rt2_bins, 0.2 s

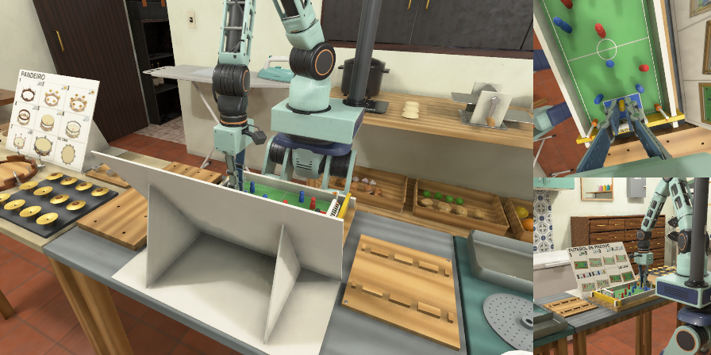R 388 -72 875, 0 0 -100, 100 -1 0, 13. Base. Camera 960 274 1296, -79 -36 -50, -42 91 1

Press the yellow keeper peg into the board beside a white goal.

0 127 128 127 128 128 128 255 128 128 128
